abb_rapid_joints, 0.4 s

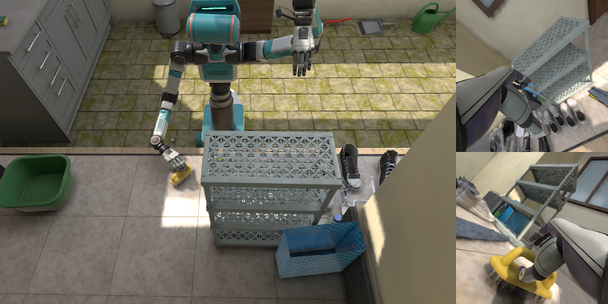R joints 8 19 6 84 111 -54 -98, 529 -201 83, 52 54 -66, 46 48 75, 58, tips 15 8 122, 21 81 123, 4 82 123, -12 82 120, -28 83 106. L joints 150 49 -72 72 88 -115 24, 502 332 799, 0 0 -100, -100 0 0, 93, tips 15 10 122, 21 -103 119, 4 -105 123, -13 -106 119, -28 -102 98. Torso joints 182. Camera 1451 116 1580, -57 -3 -82, -2 100 -3
T_ROB_R: MoveAbsJ [7.8,19.0,6.5,84.4,111.1,-53.8,-98.5], vmax, fine, tool0;
T_ROB_R: g_MoveTo 58.3;
T_ROB_R: Set_thumb [14.9,8.3,121.9];
T_ROB_R: Set_index [21.1,81.5,123.0];
T_ROB_R: Set_middle [4.0,81.7,122.6];
T_ROB_R: Set_ring [-12.4,81.9,119.7];
T_ROB_R: Set_little [-28.1,83.4,106.0];
T_ROB_L: MoveAbsJ [149.7,48.8,-72.2,72.3,88.2,-115.2,24.0], vmax, fine, tool0;
T_ROB_L: g_MoveTo 93.1;
T_ROB_L: Set_thumb [15.0,9.7,122.0];
T_ROB_L: Set_index [21.3,-103.4,119.1];
T_ROB_L: Set_middle [4.0,-104.9,122.9];
T_ROB_L: Set_ring [-12.5,-105.6,119.4];
T_ROB_L: Set_little [-28.4,-101.5,98.4];
Set_torso [182.3];

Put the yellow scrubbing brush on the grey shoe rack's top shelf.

T_ROB_R: MoveAbsJ [7.7,21.0,7.5,85.0,111.4,-54.6,-96.5], vmax, fine, tool0;
T_ROB_R: g_MoveTo 54.0;
T_ROB_R: Set_thumb [14.9,13.3,121.9];
T_ROB_R: Set_index [21.1,81.4,123.0];
T_ROB_R: Set_middle [4.1,81.5,122.6];
T_ROB_R: Set_ring [-12.4,82.1,119.8];
T_ROB_R: Set_little [-28.1,83.7,106.5];
